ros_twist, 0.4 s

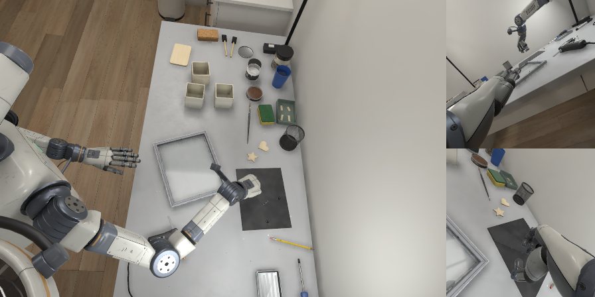R 544 -375 837, 5 -2 -100, 99 -14 5, 17, tips 17 24 105, 17 68 106, 6 44 72, -10 40 64, -21 39 58. L 247 13 776, 29 -39 -87, -67 56 -48, 29, tips 55 -104 74, 27 -143 97, 5 -154 102, -17 -145 97, -40 -123 85. Camera 158 -465 1821, 40 24 -88, 71 -69 14

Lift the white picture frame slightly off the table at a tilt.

right_twist: {linear: {x: -0.154, y: 0.151, z: -0.011}, angular: {x: 0.00, y: -0.09, z: -0.22}}
right_gripper: {position: 0.022}
right_thumb: {thumb_x: 0.000, thumb_y: 0.000, thumb_z: 0.000}
right_index: {index_x: -0.001, index_y: 0.003, index_z: 0.003}
right_middle: {middle_x: 0.000, middle_y: 0.000, middle_z: 0.000}
right_ring: {ring_x: 0.000, ring_y: 0.000, ring_z: 0.000}
right_little: {little_x: 0.000, little_y: 0.000, little_z: 0.000}
left_twist: {linear: {x: -0.010, y: -0.074, z: -0.098}, angular: {x: 0.00, y: 0.00, z: 0.00}}
left_gripper: {position: 0.030}
left_thumb: {thumb_x: 0.000, thumb_y: 0.000, thumb_z: 0.000}
left_index: {index_x: 0.000, index_y: 0.000, index_z: 0.000}
left_middle: {middle_x: 0.000, middle_y: 0.000, middle_z: 0.000}
left_ring: {ring_x: 0.000, ring_y: 0.000, ring_z: 0.000}
left_little: {little_x: 0.000, little_y: 0.000, little_z: 0.000}
